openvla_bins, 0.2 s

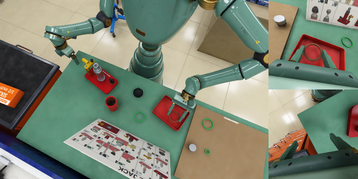R -397 -196 938, -1 37 93, 81 55 -21, 110. L 220 145 826, -39 84 38, -86 -48 19, 59. Base. Camera 853, 1 -37 -93

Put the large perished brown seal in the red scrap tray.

128 128 128 128 128 128 255 128 130 134 128 128 128 123 128 128 128
